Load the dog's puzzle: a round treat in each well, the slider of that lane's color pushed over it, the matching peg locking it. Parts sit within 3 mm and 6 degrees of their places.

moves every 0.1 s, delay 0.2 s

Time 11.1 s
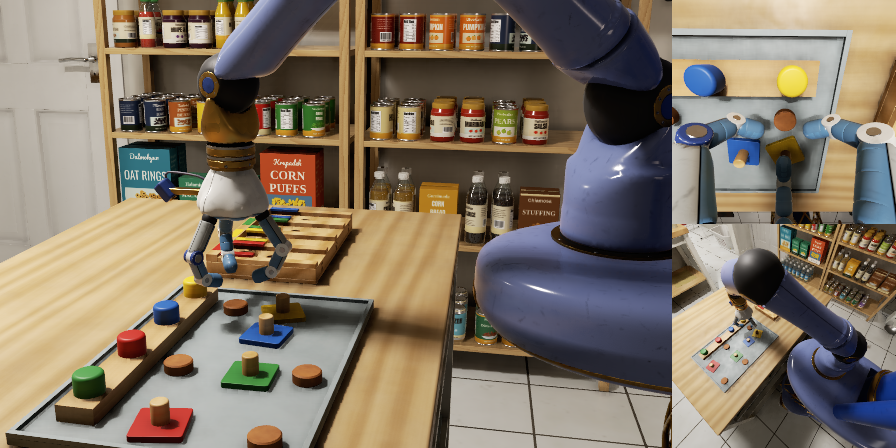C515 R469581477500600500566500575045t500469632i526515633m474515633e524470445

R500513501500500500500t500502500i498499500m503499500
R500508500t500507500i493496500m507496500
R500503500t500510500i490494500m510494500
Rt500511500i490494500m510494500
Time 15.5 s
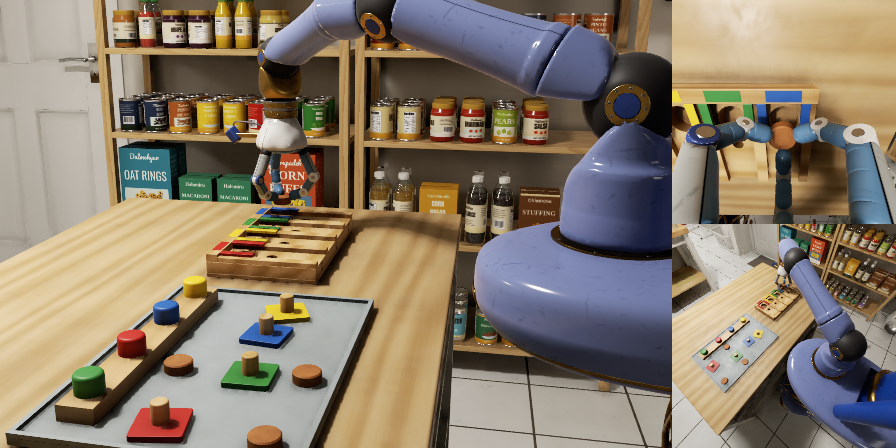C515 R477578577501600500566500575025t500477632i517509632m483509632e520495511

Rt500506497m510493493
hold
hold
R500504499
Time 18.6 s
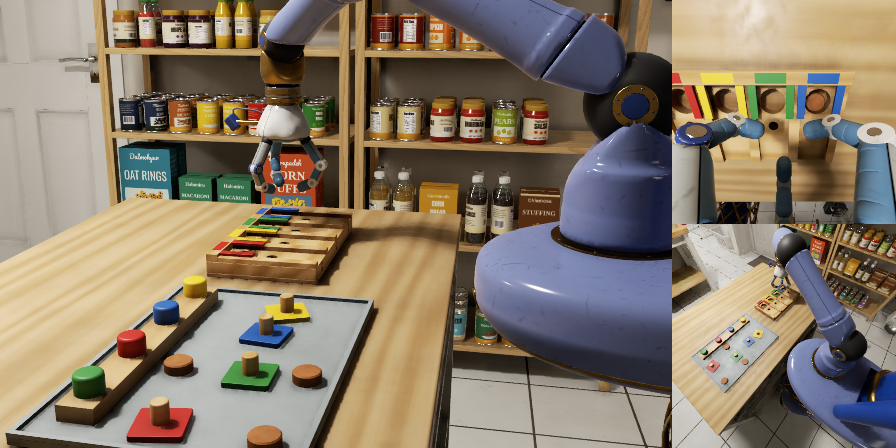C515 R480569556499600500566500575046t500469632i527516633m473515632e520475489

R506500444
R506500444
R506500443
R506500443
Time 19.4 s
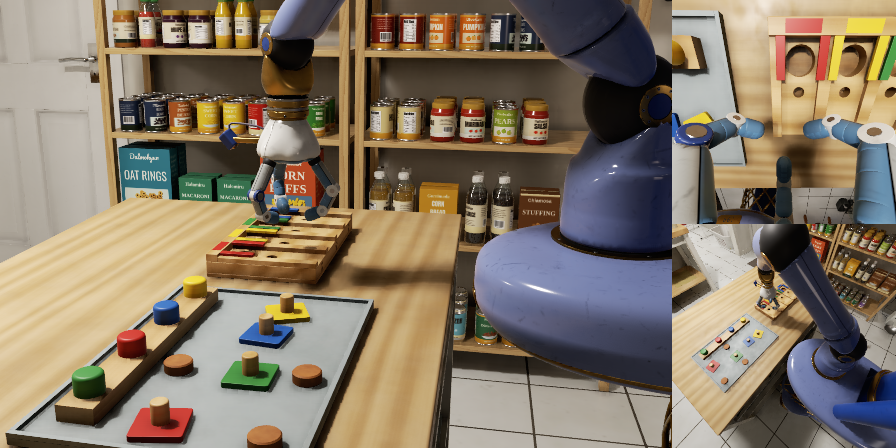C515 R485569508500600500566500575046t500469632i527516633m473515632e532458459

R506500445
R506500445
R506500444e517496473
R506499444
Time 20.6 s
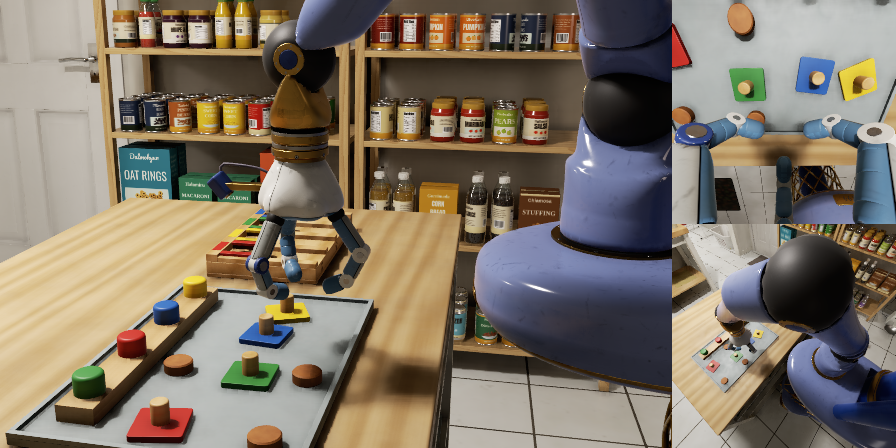C515 R493571438500600501566499575046t500469632i527516633m473515632e552455428

R502514485
R501508492
hold
hold
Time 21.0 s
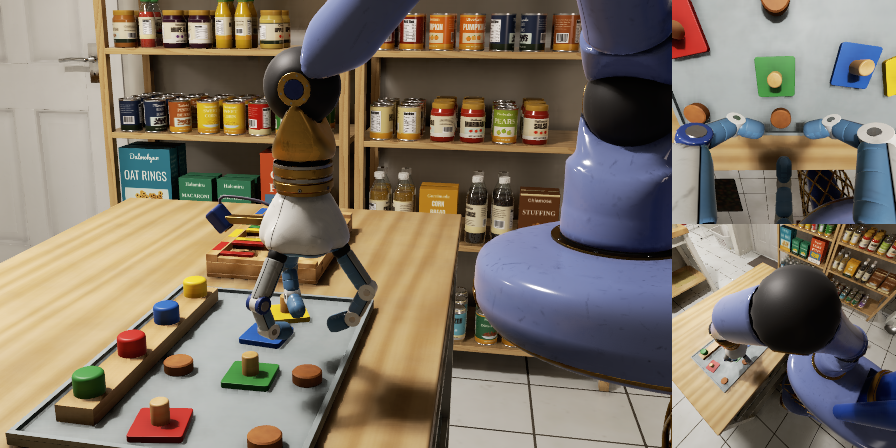C515 R494577429501600500566499575046t500469632i527516633m473515632e551458424

hold
hold
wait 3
R500499501
hold
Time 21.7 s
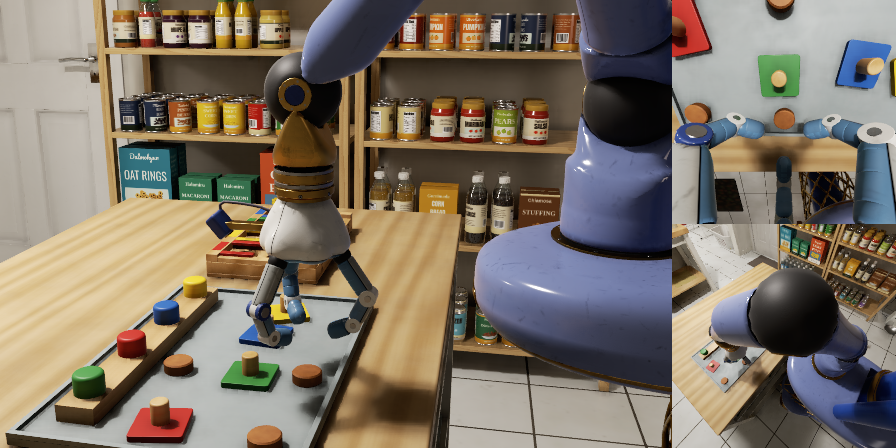C515 R494577429500600500566500575046t500469632i527516633m473515632e551458424

hold
hold
R500507500
R501515500
R501520500
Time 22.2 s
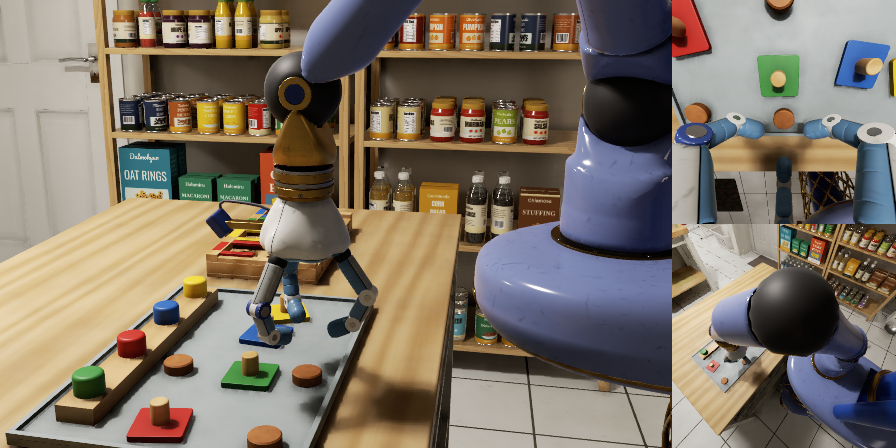C515 R494578429500600500566500575046t500469632i527516633m473515632e551458424

R502521501
R501518501
R500513500t500502500i498498500m502499500
R501507500t500507500i493496500m507496500
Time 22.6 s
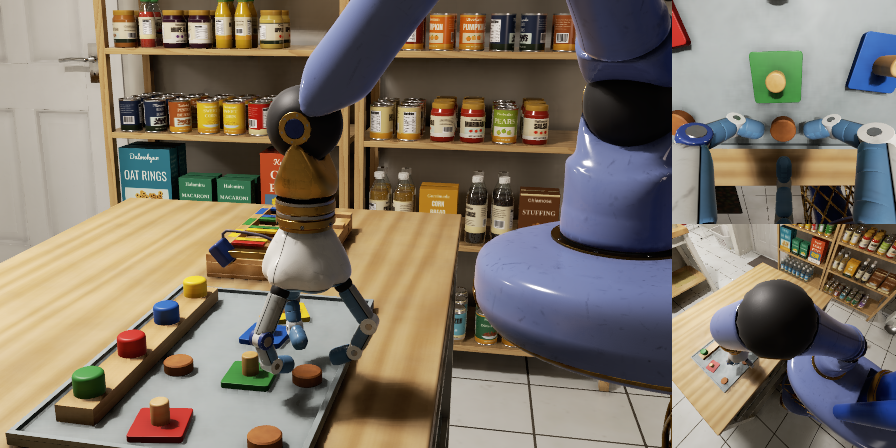C515 R494587430500600500566500575046t500469632i527516633m473515632e546463423

R500503500t500510500i490494500m510494500
Rt500511500i490494500m510494500
Rt500505500i496498500m504498500
Rt500500499i497498498m502499498
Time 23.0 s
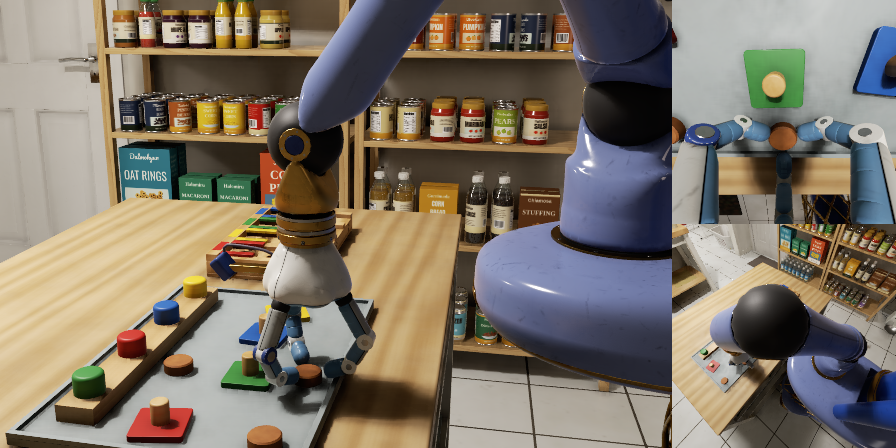C515 R494589429500600500566500575026t500478632i518510633m482510633e545464422

Rt500501498i496498497m503498497
Rt500503498i495497497m505497497
R500499500
R500494500t500504498i494497497m506496497
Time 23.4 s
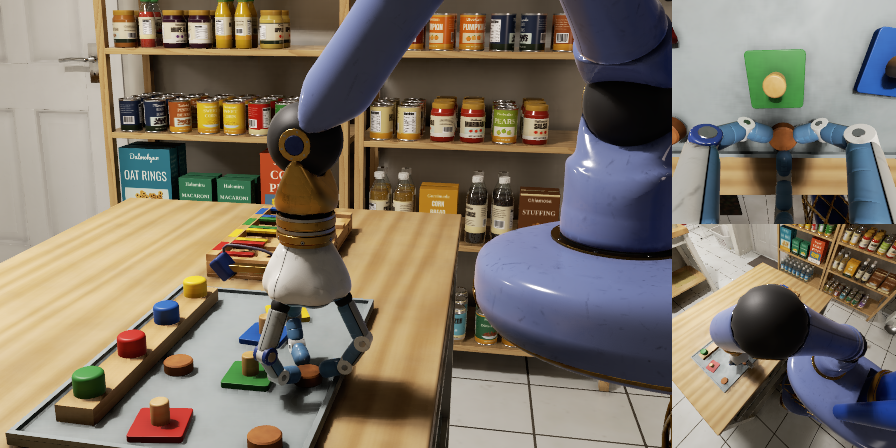C515 R494589429500600500566500575025t500478632i517510632m482510632e545464422

R500488500t500505497
R501481500i493496496m507495496
R501476500t500506497i492496495m508495495
R500478500
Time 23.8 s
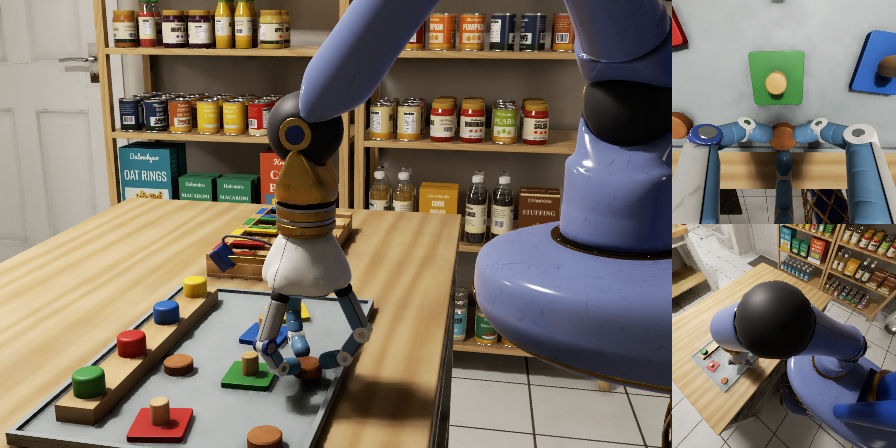C515 R495584429500600500566500575025t500478632i517510632m483510632e548461423

R499483500t500507496i491495494m509494494
R499491500
Rt500508495i490494493m510493493
hold
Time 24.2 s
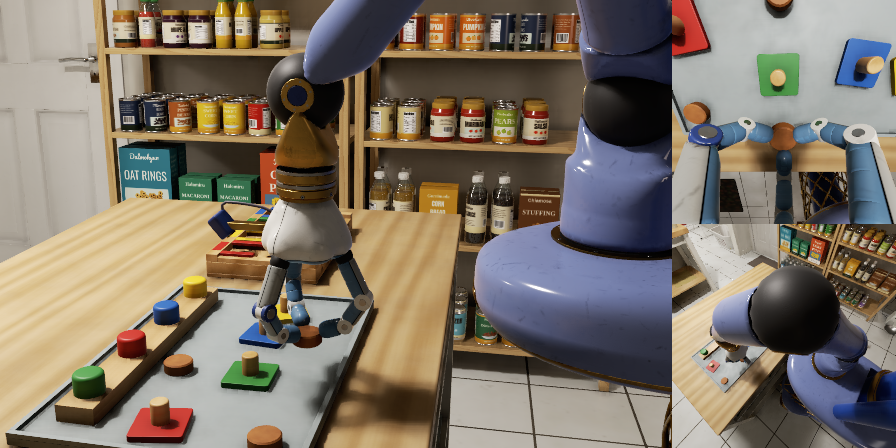C515 R495577429500600500566500575025t500479632i517510632m483510632e552457425

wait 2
R498493508
R497487519
R495484531
R494486540e496493516
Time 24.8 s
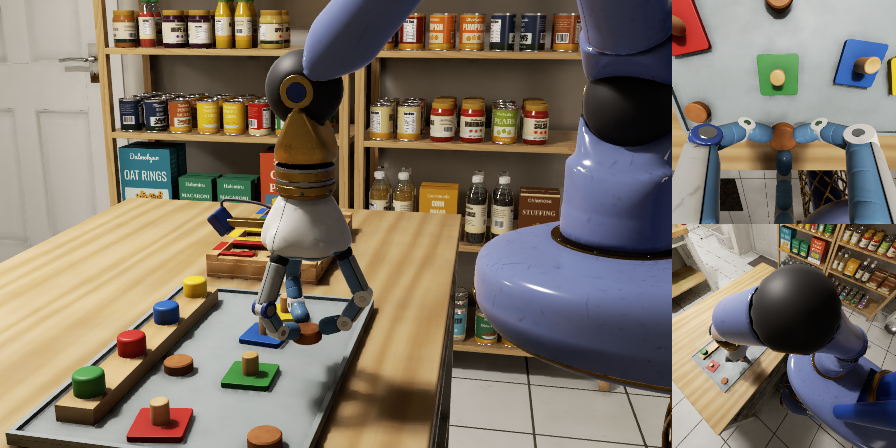C515 R494575432500600500566500575025t500479632i517510632m483510632e552456427

R491491548
R491496552
R491498554
R491499553
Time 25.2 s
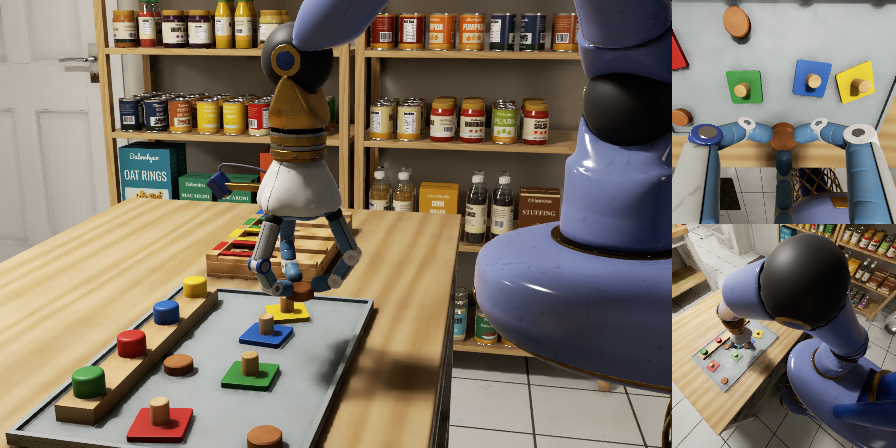C515 R491570450500600500566500575025t500479632i517510632m483510632e548454435

R491501553
R492501554
R492501554
R492500554
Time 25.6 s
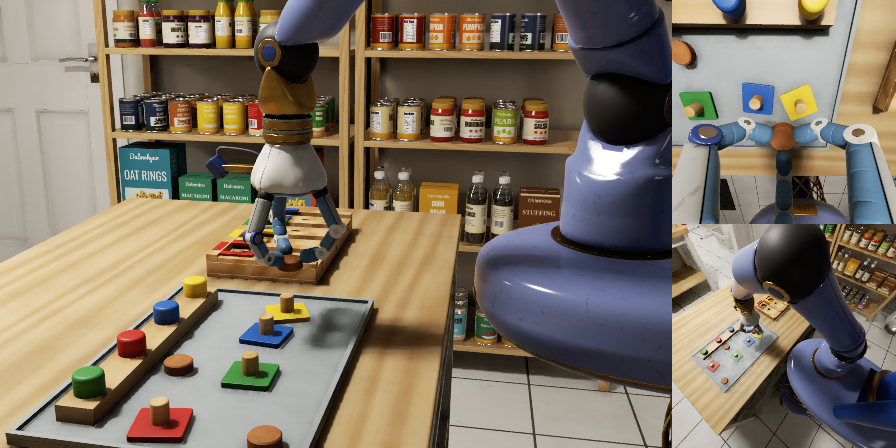C515 R487570473501600499566500575025t500479632i517510632m483510632e540455445

R492500554
R492500554
R492500554
R491500554
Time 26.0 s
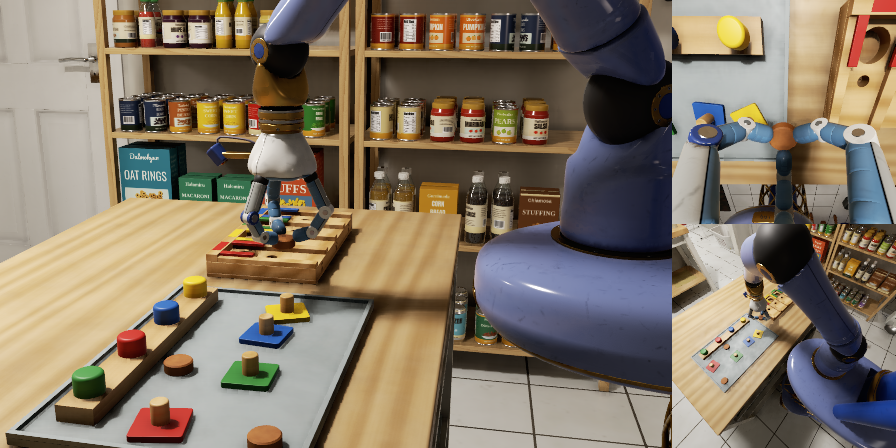C515 R483570496501600499566500575025t500479632i517510632m483510632e531459457

R492500553
R492499552i490495494m509492494
R492499552e485519529
R491499553
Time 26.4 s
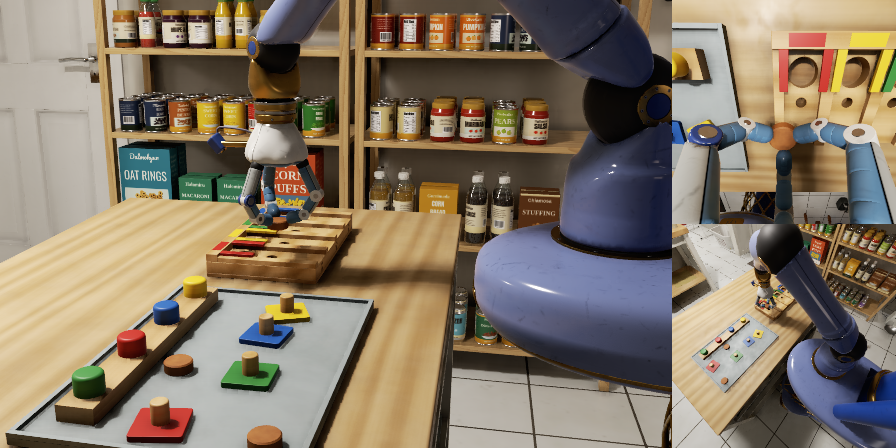C515 R479570519501600499566500575025t500478632i517510632m483510632e524466470

R491501553
R492502551
R493505544
R494509537
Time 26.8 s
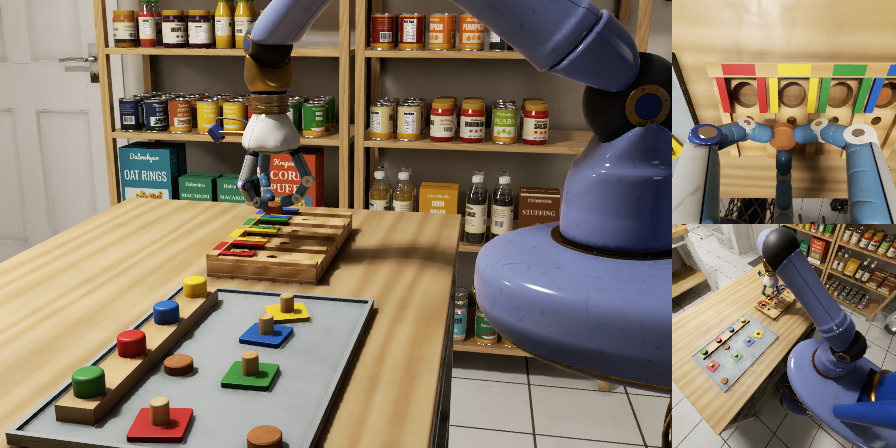C515 R476570542501600499566500575025t500478632i517510632m483510632e519476485

R496513527
R497515519
R498516511
R499515505
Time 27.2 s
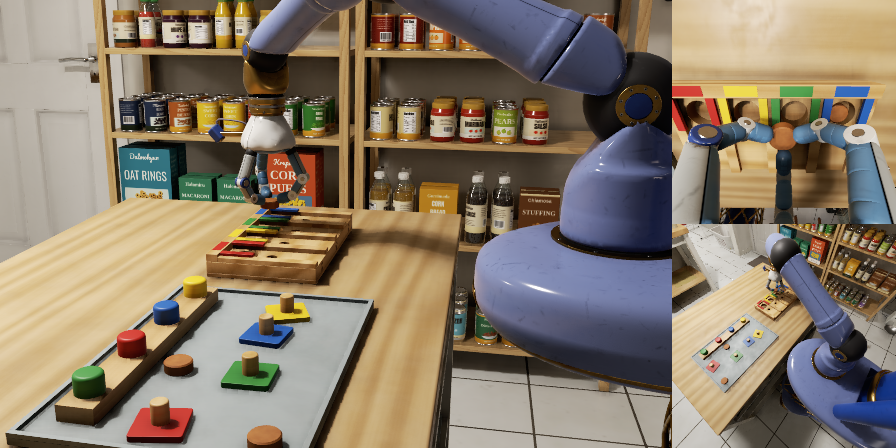C515 R473575556501600499566500575025t500478632i517510632m483510632e517485495

R500509501
R500503500
R500500500
hold
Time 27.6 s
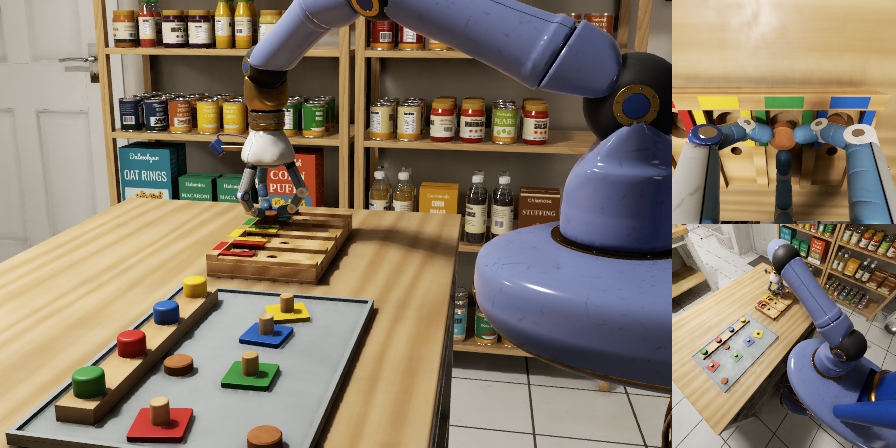C515 R473580558501600500566500575025t500478632i517510632m482510632e516487497

hold
R501502500
R501505501
R501506501
R500505500
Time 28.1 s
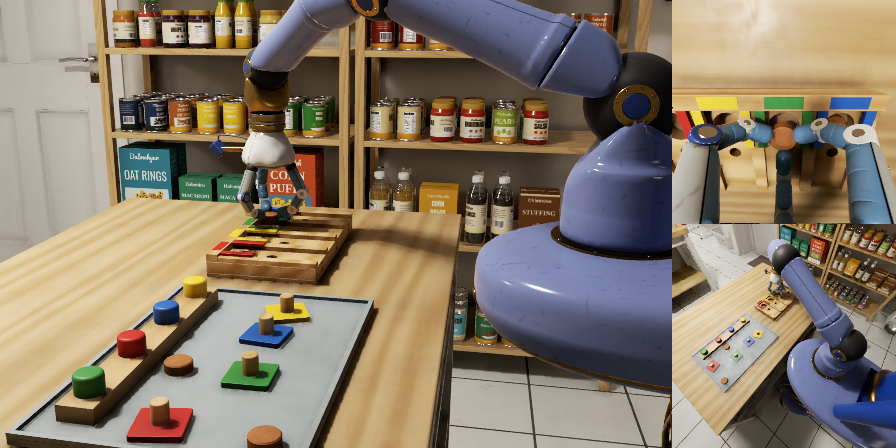C515 R473581559500600500566500575025t500478632i517510632m482510633e516488497

R500503500
Rt500507496i493495496m507494495
Rt500502499i498498499m503498499
Rt500499500i501500500m499500500
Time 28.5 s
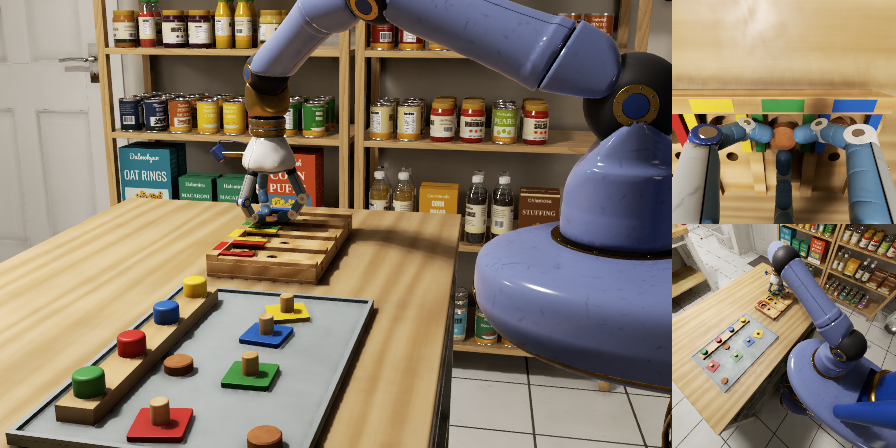C515 R473582559500600500566500575025t500478632i517510632m482510632e516488497

Rt500498500i501501500m499501500
Rt500497500i502502500m498501500
Rt500495500i505503500m495503500
Rt500492501i509505500m491505500
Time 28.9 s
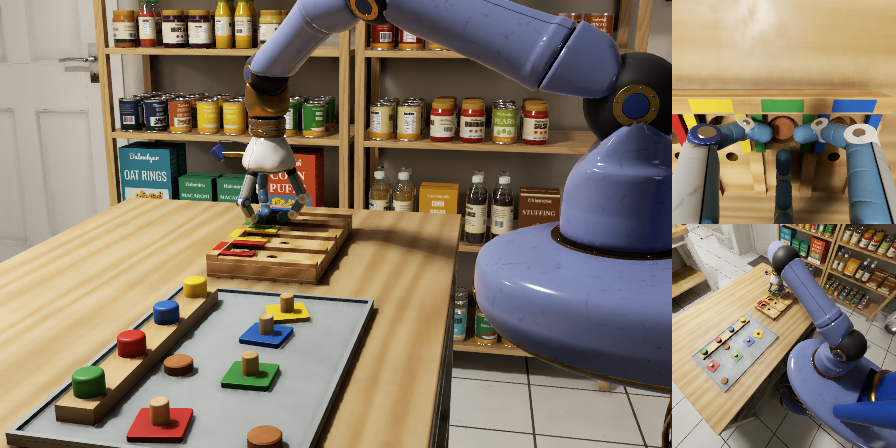C515 R473582559500600500566500575027t500477632i518510632m482510633e516488497

Rt500494500
Rm495503500
hold
hold
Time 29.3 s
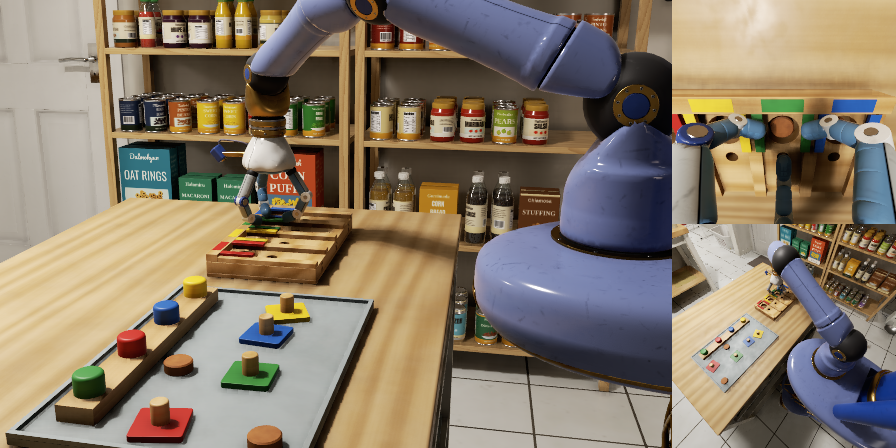C515 R473582559500600500566500575045t500469633i526515633m474515633e516488497

hold
R500489500
R500479498
R501473487
R502473475
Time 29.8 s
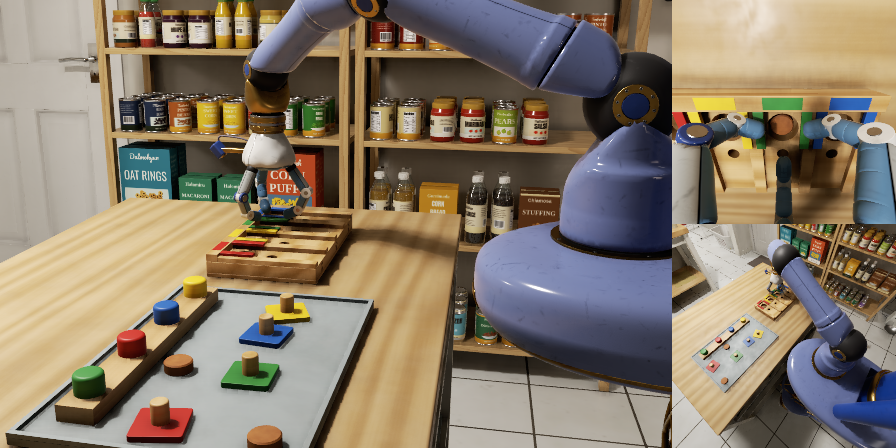C515 R473578559500600500566500575046t500469632i527515633m473515633e516486496

R502478462
R504487453
R504495448e506478461
R504498447e507482461
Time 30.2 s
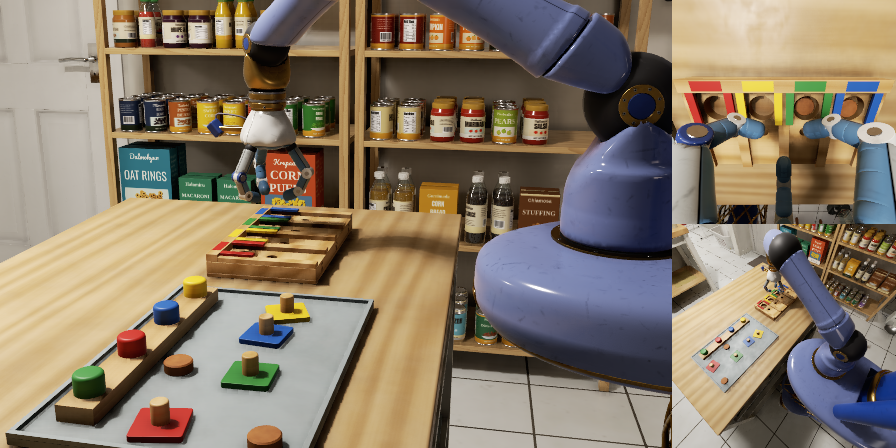C515 R474569544500600500566500575046t500469632i527515633m473515633e519474484

R504499446
R504499446
R504499446
R504500446
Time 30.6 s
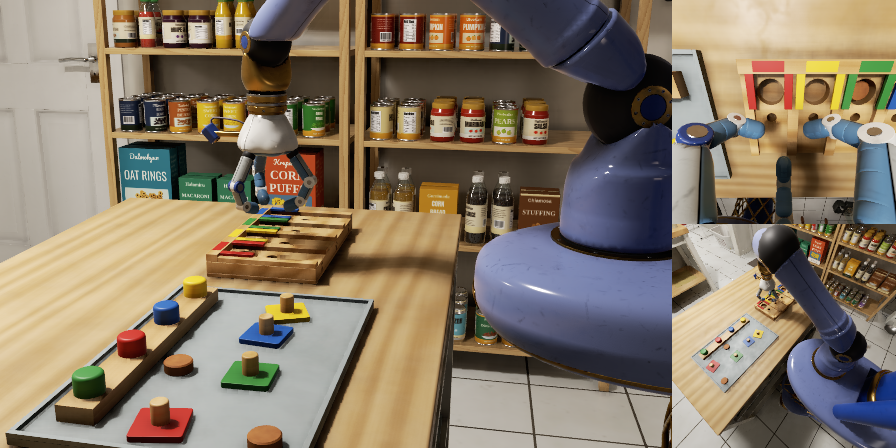C515 R476569521500600500566500575046t500469632i527515633m473515633e524466468

R504500446
R504500447
R504501447
R504501446
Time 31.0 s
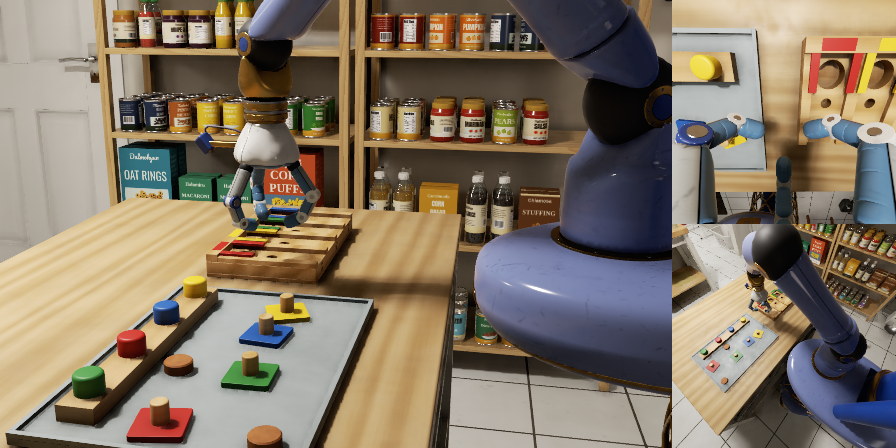C515 R478569498500600500566500575046t500469632i527515633m473515633e530461455

R504500446
R504499446
R504500447
R504500448
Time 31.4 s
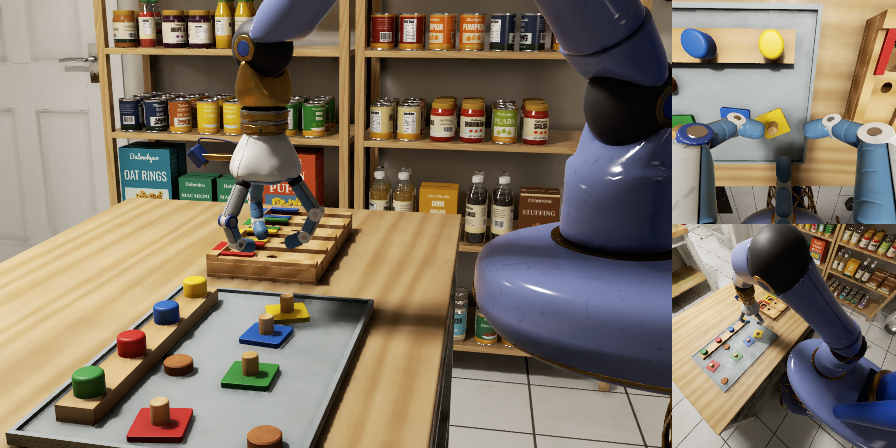C515 R480569474500600500566500575046t500469632i527515633m473515633e537458444

R504499448e514500475
R505499447
R505500446
R505500447
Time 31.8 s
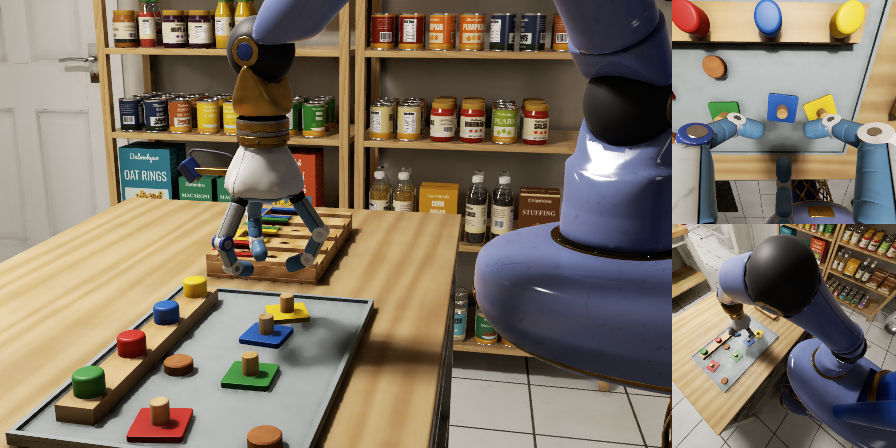C515 R482569451500600500566500575046t500469632i527515633m473515633e544457433

R504500448
R503500448
R503500447
R504500447
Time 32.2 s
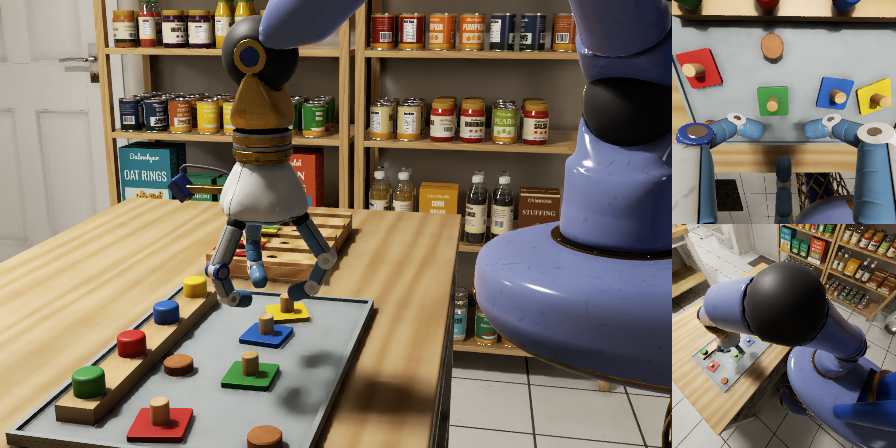C515 R484569429500600500566499575046t500469632i527515633m473515633e549459424

R505504452
R504508458
R503512466
R503514473
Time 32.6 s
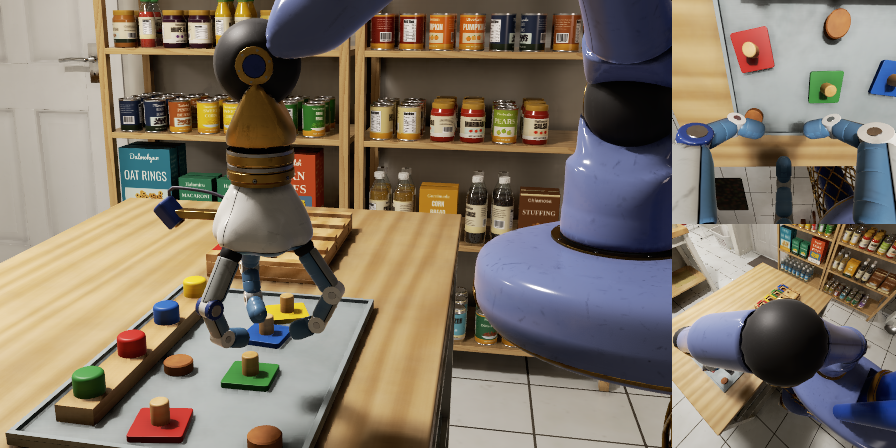C515 R486570408500600500566499575046t500469632i527515633m473515633e553464416

R501514481
R500512487
R500508494
R500502498
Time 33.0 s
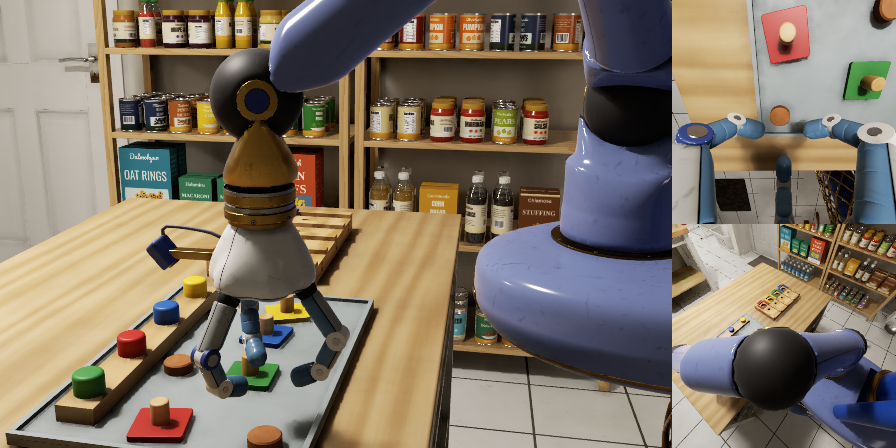C515 R486576399501600500566499575046t500469632i527515633m473515633e552469411

hold
hold
hold
R500507501
R500515501
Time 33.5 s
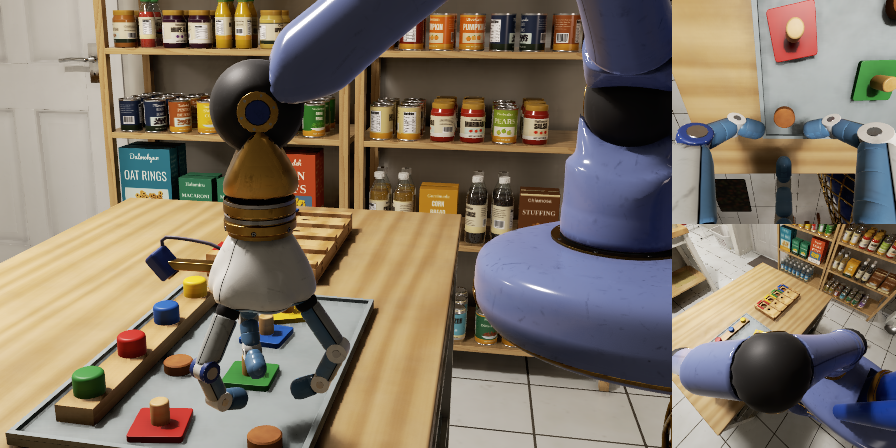C515 R486577398500600500566500575046t500469632i527515633m473515633e552469411

R499520501
R499520500
R500517500
R500513500t500501500i498499500m503499500
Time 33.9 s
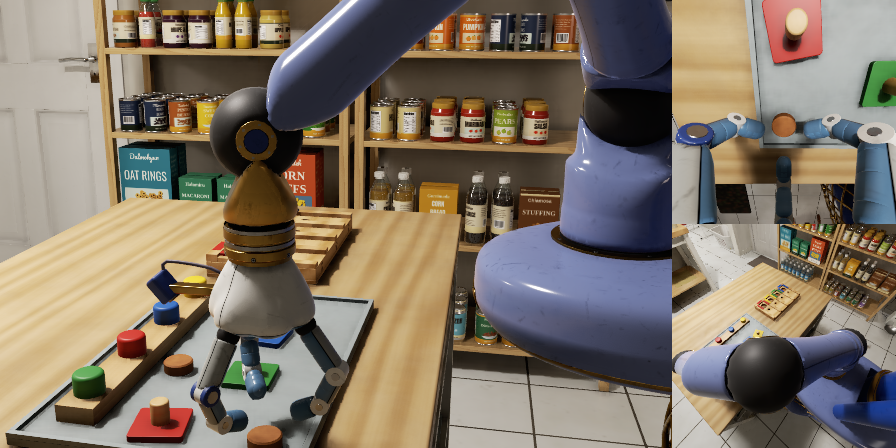C515 R486585398501600500566500575046t500469632i527515633m473515633e549473410

R500508500t500507500i493496500m507496500
Rt500510500i490494500m510494500
Rt500511500i490494500m510494500
Rt500502500i498499500m502499500
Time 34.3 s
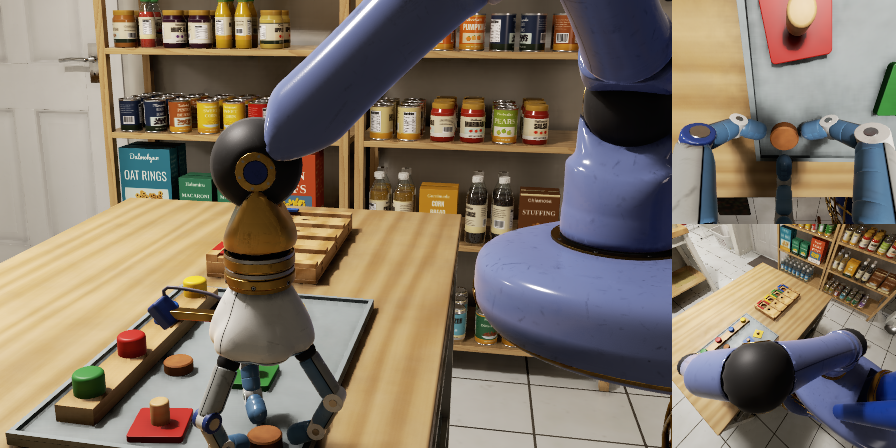C515 R486589398500600500566500575033t500475633i522512633m479512633e548475409

Rt500501499i497498498m503498498
Rt500504497i493496495m507496495
hold
Rt500505497m508496495
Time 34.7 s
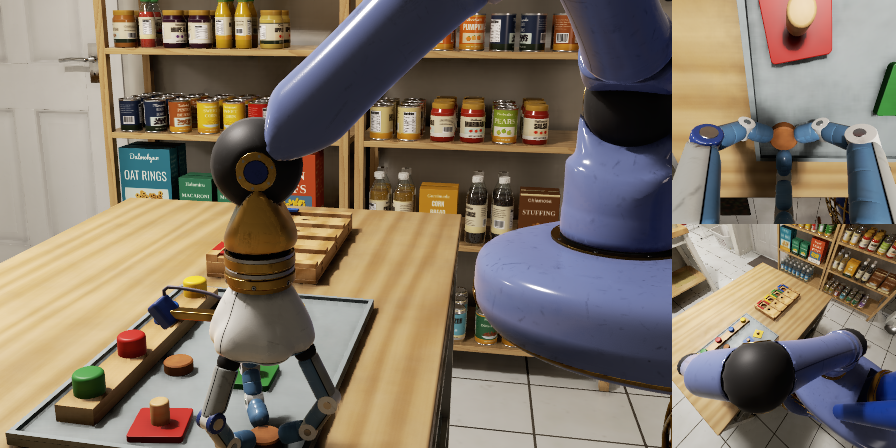C515 R486588398500600500566500575025t500478632i518510632m482510632e548475409

R500495500t500506497i492495495m509496495
R501488500i492495495m509496495
R501480500t500507496i491494494m510495494e508492501
R500476500i490494494m511495494
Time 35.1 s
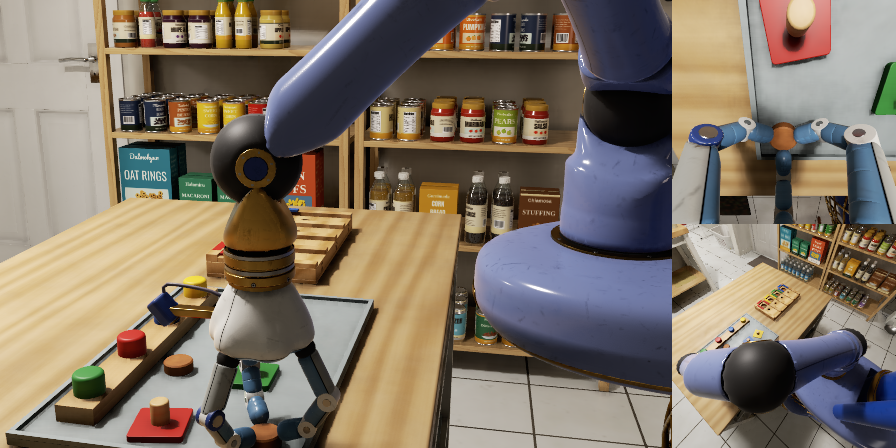C515 R486586398500600500566500575025t500479632i517510632m482510632e549474409

R499478500t500508495m511495493
R500483500
R500491500
R500497500
